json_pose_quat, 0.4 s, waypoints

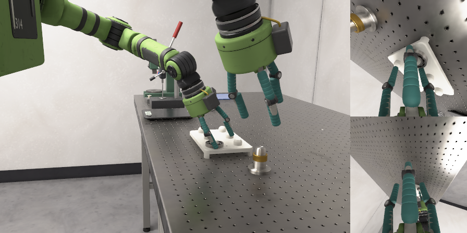R 527 -136 202, 42 22 -88, -78 -40 -47, 61. L 557 203 47, 46 -7 -88, -88 12 -47, 60. Camera 291 -625 310, 16 96 -23, 99 -17 0
{"right": {"position": [0.527, -0.136, 0.202], "rotation": [0.208, -0.828, 0.505, -0.126], "gripper": 0.061}, "left": {"position": [0.557, 0.203, 0.047], "rotation": [0.157, -0.637, 0.732, -0.183], "gripper": 0.060}}

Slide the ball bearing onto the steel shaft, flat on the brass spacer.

{"left": {"position": [0.564, 0.191, 0.090], "rotation": [0.156, -0.634, 0.735, -0.183], "gripper": 0.048}}
